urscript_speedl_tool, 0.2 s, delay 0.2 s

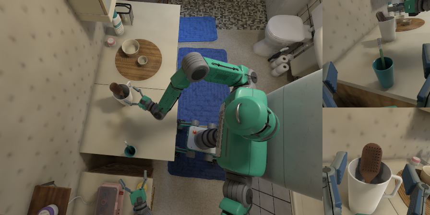R -186 877 316, -86 2 51, 51 0 86, 84. L -149 879 -135, -33 6 94, 95 0 33, 116. Camera 1091, 0 97 26, 100 0 0

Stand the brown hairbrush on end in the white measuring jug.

speedl(in_tool([0.062, 0.002, -0.056, 0.00, 0.00, 0.00]), a=5) # right
rq_move(1) # right
speedl(in_tool([0.000, 0.001, -0.002, 0.00, 0.00, 0.00]), a=5) # left
rq_move(0) # left
